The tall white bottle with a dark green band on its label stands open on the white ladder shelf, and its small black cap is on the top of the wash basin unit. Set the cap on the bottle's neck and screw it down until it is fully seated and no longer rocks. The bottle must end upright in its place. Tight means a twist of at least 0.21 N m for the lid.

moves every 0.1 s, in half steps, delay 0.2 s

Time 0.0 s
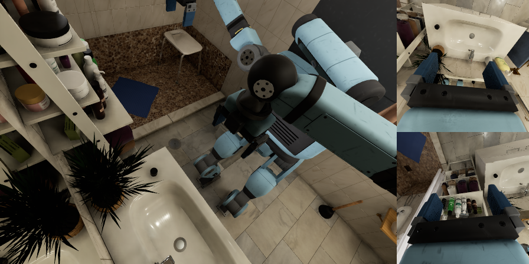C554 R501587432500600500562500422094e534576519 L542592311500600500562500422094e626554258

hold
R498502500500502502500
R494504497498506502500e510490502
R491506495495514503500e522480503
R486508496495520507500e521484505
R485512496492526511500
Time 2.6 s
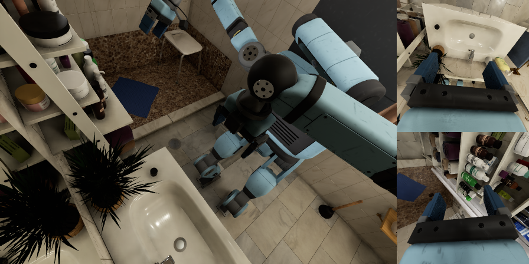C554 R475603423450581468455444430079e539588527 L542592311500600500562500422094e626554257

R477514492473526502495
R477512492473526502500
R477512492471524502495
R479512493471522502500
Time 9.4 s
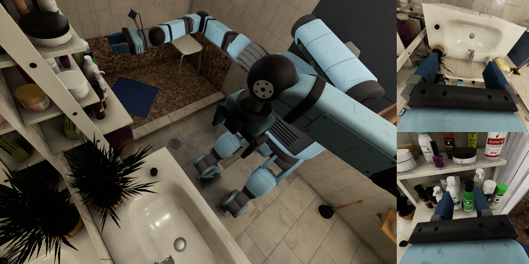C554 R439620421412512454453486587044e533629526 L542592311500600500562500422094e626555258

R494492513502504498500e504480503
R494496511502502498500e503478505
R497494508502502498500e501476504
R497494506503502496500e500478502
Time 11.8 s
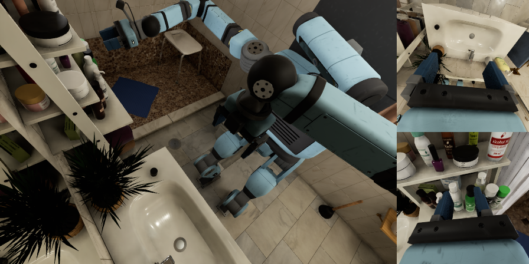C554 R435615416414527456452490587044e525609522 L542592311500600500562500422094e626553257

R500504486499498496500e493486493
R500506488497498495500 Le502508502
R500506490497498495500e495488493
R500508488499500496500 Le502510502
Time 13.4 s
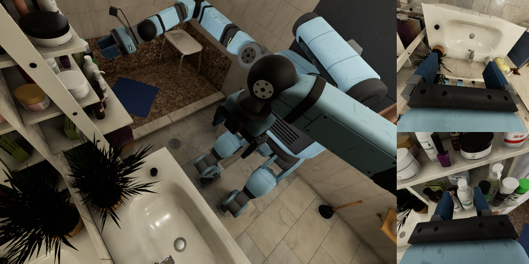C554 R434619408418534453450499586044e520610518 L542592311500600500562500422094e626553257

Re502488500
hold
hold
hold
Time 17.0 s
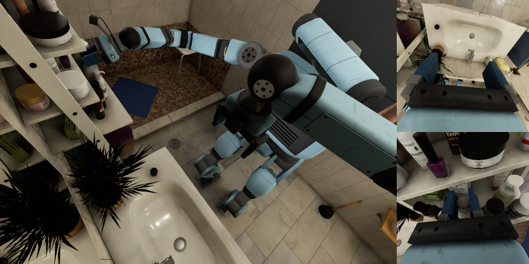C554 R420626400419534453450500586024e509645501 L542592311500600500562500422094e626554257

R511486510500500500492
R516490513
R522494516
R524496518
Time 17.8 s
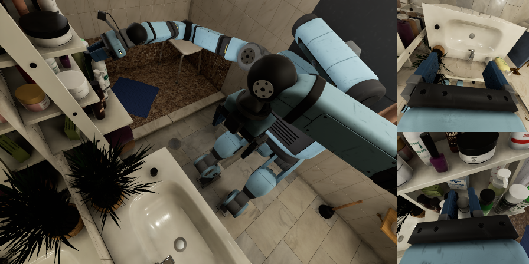C554 R428624406419534453450500586024e515635510 L541592311500600500562500422094e626554257

R525498518e523488524
R525500518
R524500518
R524500518
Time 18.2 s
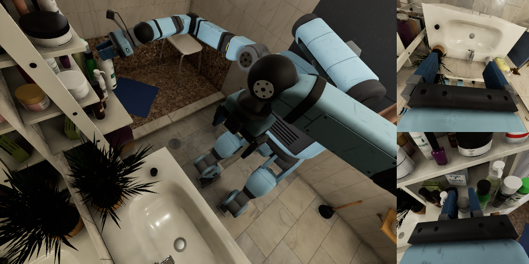C554 R433624410419535453450500586024e519632516 L542592311500600500562500422094e626554257

R522498518
R520498515
R516498513
R515500508
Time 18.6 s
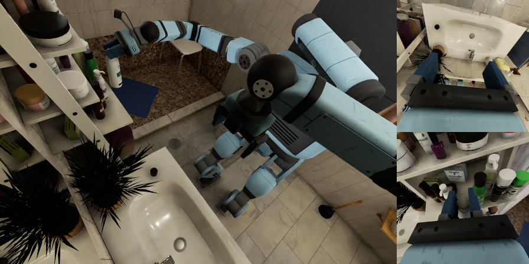C554 R438624414419535453450500586024e523642516 L541592311500600500562500422094e626554257

R511498506
R506498503
hold
R502500500
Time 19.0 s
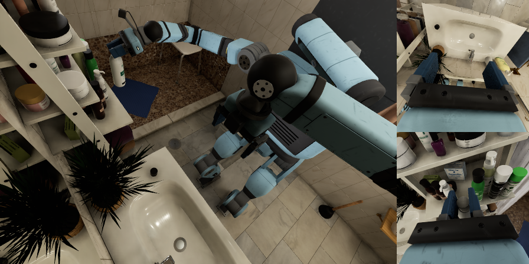C554 R440624415419534453450500586024e525646516 L541592311500600500562500422094e626554257

hold
hold
R504498499500498500500 L500504500500502502500
R507500495 L500508500501502504500
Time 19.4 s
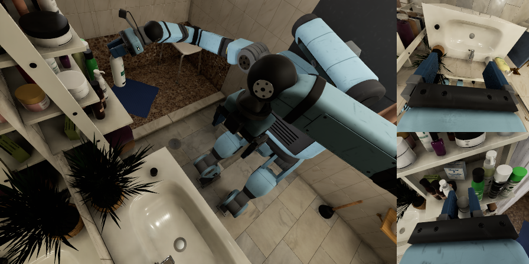C554 R440624415419534453450500586024e525646516 L541592311500600500562500422094e626554257

R514502490500496500500 L500514500501504506500
R518502487500494502500e504500503 L500520500500508510500
R525504484500494502500 L502528500502510514500
R529506480500492500500 L502532500503512517500
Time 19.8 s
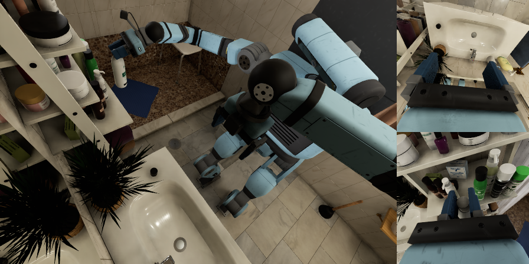C554 R443624413420534450447500585024e526647517 L541595311495600500559503420094e627556255

R534508475500490500500 L500536500503514519500
R539510474500488500500 L500540500503514519500
R543512470500488500500 L500542502503514521500e518522473
R546512467500488500500 L500540502503516521500
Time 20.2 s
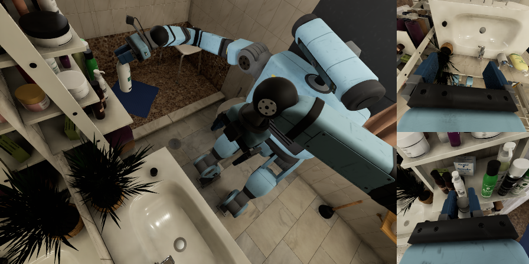C554 R450626408424534445441500581024e527649517 L541603311482598504550512414094e630561249

R548514465500486500500e502500502 L502540502505516521500
R546514465500486500500 L500542502505516521500
R544514462500486500500 L498542502503514523500
R543514460500486500500 L499542504503514521500
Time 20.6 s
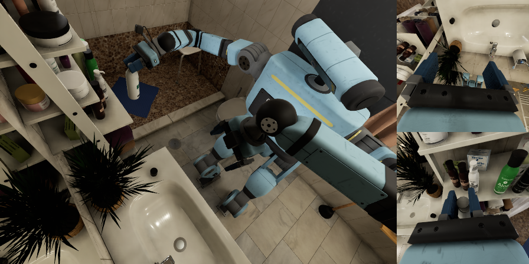C554 R460630401430534438434500575024e527650517 L541613312467594509536522409094e634568243

R540514462500486500500 L499542504503516521500e514528478
R540514462500486500500 L499542504503516521500
R540516462500486500500e488484498 L499540504505514521500
R541516460500486500500 L499540504505514521500
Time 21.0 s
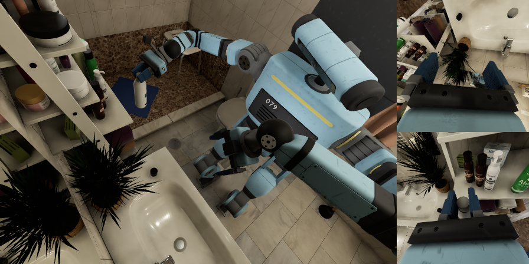C554 R470633393437534431426500567024e526649516 L541622313454587515522528407094e636574239

R541516460500486500500 L500540502503516521500
R541516460500486500500 L500540502503516523500
R541516460500484500500 L499540504503516523500
R541516460500484500500 L501540504503516521500e511536481
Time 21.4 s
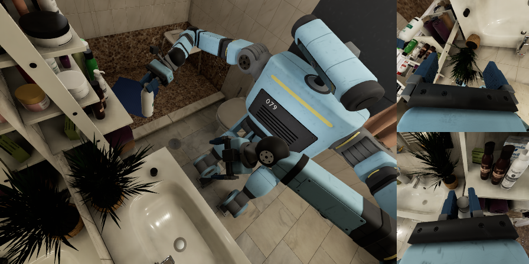C554 R479637384444534424420500559024e522647514 L540631313442578524506533406094e639583234

R541518458500486500500 L499540504503514521500
R541518458500486500500 L499540504503514521500
R539518458500486500500 L501540506505516521500
R539518458500486500500e483538465 L501538504505516521500
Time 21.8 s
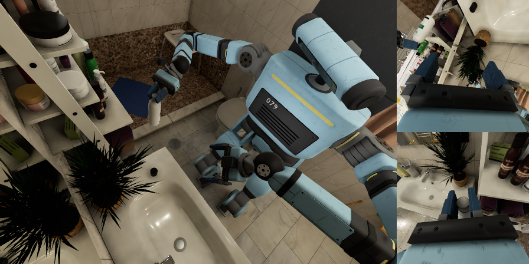C554 R487640376452534419414500551024e520650510 L540639314435569531491534406094e641590231

R539520458500486500500 L500540502503514521500
R537520457500486500500 L499540504503514521500
R537518457500486500500 L499540504503516521500
R539518458500486500500e492534460 L499542504503516521500
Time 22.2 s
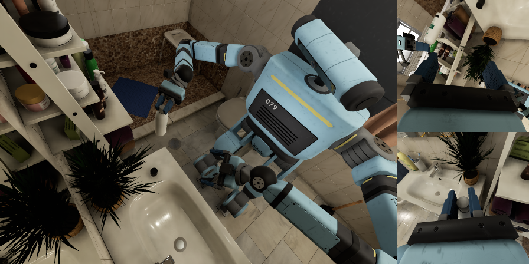C554 R495645366460534415409500542024e517660502 L540647315429557540475533409094e643602228

R541518458500486500500 L499542506505516523500
R541520460500486500500 L499540506505516523500
R539520458500486498500 L499540506503514521500
R537518457500486500500e492526458 L497538506503514521500
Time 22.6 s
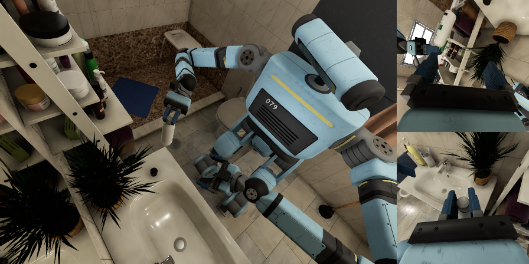C554 R504649357469534411405499532024e515668493 L540657316426544551459530414094e646615226

R537518459500486500500 L497538508503516521500
R537518459500486500500 L497538508503516521500
R537518459500486500500 L497540508503514521500
R539518458500486500500 L499540506505514521500
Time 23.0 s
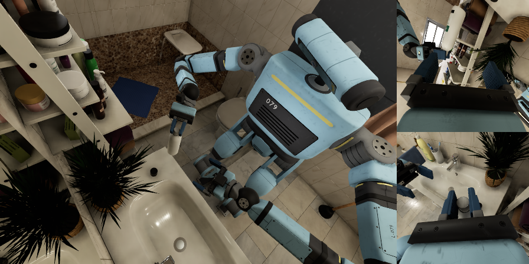C554 R513654347480534408402500521024e514677481 L539666318427530561443523421094e647629226

R539520458500486500500 L499538506505516521500
R539518458500486500500e496520459 L497538506503516521500
R534518463500488500500 L495540507503514521500e486530512
R532518466500488500500 L495540509503514521500
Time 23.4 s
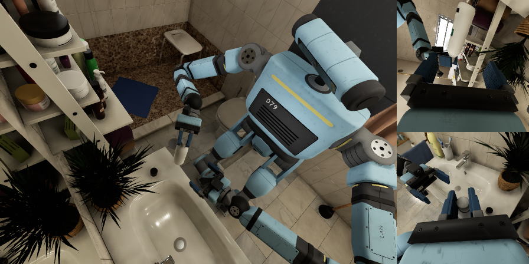C554 R522659337490534407401500511024e514682472 L539675319431516570431515429094e646638228

R529516472500490498500 L499536508503514519500
R524512475500492500500 L501532506503512517500
R519508481500492500500 L499526506502510514500
R516506486500494500500 L499522506500508512500
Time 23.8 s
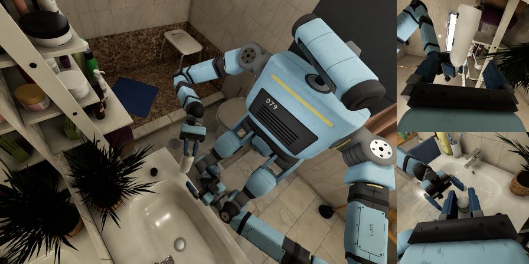C554 R528662330497534406400500503024e515686465 L538683321437505577423505437094e643644231

R512504490500496500500 L501514504501506508500
R507502491 L502508502501504504500
hold
hold
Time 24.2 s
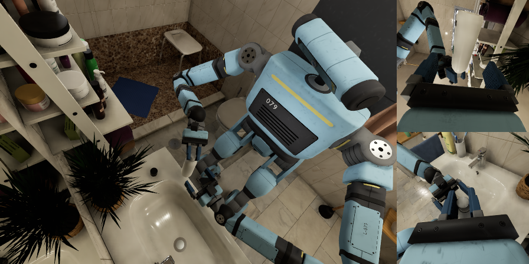C554 R531664328500534406400500500024e515687462 L538686322441500581419500441094e641647232

L500500500
hold
L500500500500500500496
L497500504
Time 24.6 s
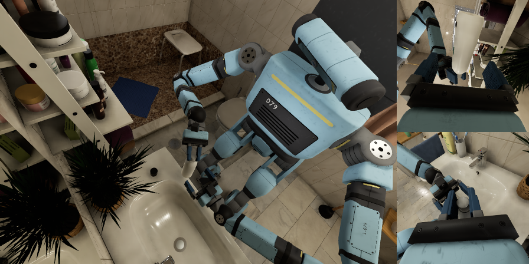C554 R531664328500534406400500500024e515687462 L538686322441500581419500441094e641647232

L495502509500500500495
L490502515
L484500522500500500496
L480498527
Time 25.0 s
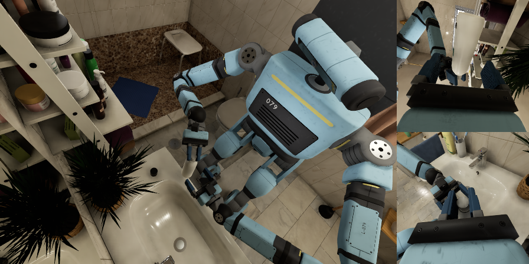C554 R531664328500534406400500500024e515687462 L537687324441500581419500441085e640648233

L477498531500500500495
L477500533
L476500535500500500495
L479500531
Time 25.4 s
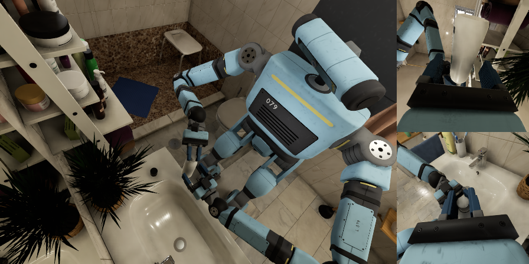C554 R531664327500534406400500500024e515687462 L532687330441500581419500441076e634650237

L484500524500498500495
L489500517
L492500511500500500500
hold
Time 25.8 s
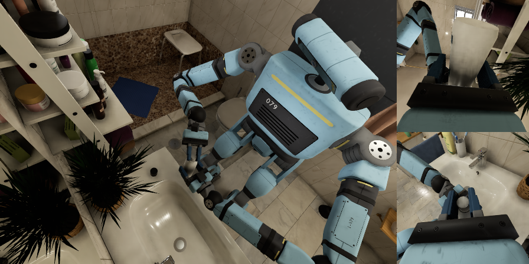C554 R531664328500534406400500500024e515687462 L528687335441500580420500441066e630653240

hold
L500500500
hold
L500500500500500500486
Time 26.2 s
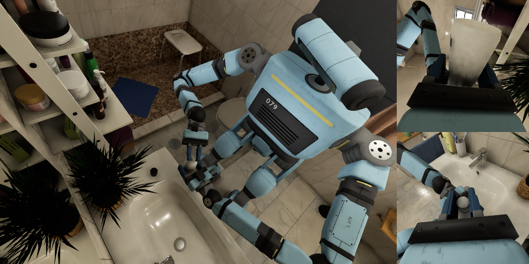C554 R531664328500534406400500500024e515687462 L527687336441500581419500441066e629653241

hold
hold
hold
L500498500500500500494
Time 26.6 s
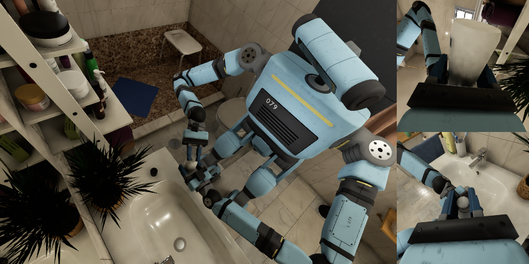C554 R531664328500534406400500500024e515687462 L527687336441500581419500441052e629653241

hold
hold
L500500500500500500490
L500500500500500500490
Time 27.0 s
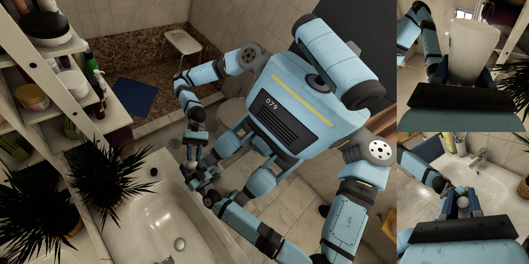C554 R531663328500534406400500500024e515687462 L527687336441500581420500441049e629653241

L502500500500500500490
hold
R500500500
hold
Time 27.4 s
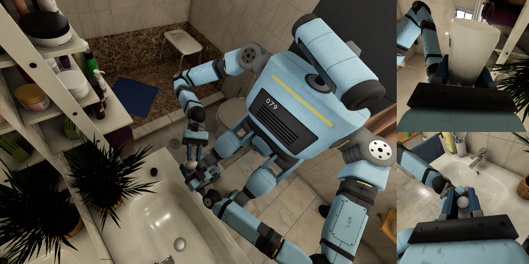C554 R531664328500534406400500500024e515687462 L527687336441500580420501441048e629653241

hold
hold
hold
R500500500500500500532
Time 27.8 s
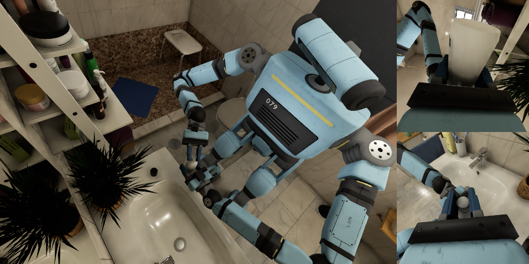C554 R531664328500534406400500500024e515687462 L527687336441500580420501441048e629653241

hold
hold
hold
hold
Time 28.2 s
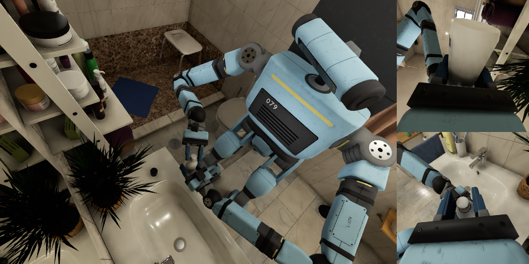C554 R531664328500534406400500500056e515687462 L527687336441500581419501441048e629653241

hold
hold
hold
R501498506
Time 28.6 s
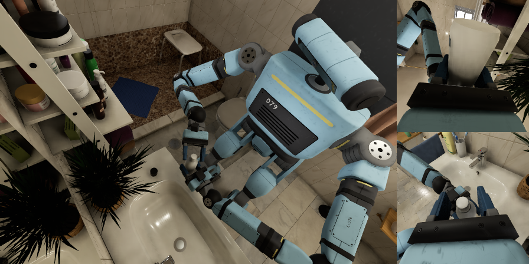C554 R531664327500534406400500500056e515687462 L527687336441500581419500441048e629653241

R500494514500498500500
R500490526e491480529
R501488535500500502500
R502490541505498509500 L500498502
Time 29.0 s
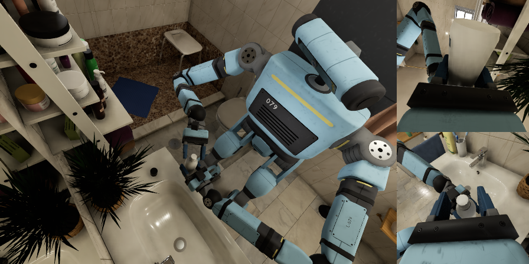C554 R531663330501534406400500499056e515686463 L527687336441500581419500441048e629653241

R502492541509496518500
R496498538512494526500
R493502533513492530500
R491506531515490531500
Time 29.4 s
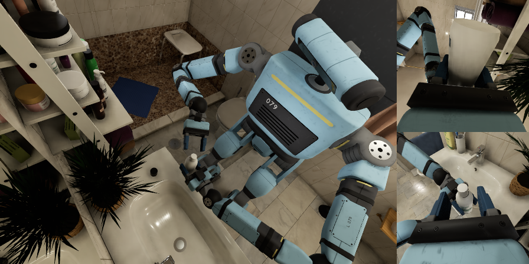C554 R530661339499540408401488496056e511678474 L527687337441500581419500441048e629653241

R489510531517490531500
R487514530517490531500
R487518530518488529500e484454526
R487520528518486527500
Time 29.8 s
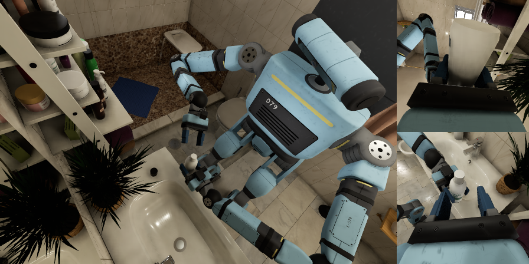C554 R528663346495550413407466486056e507668480 L527687337441500581419500441048e629653241

R488520526518486527500
R488522524520486527500
R486522524520484527500
R486524524518484527500
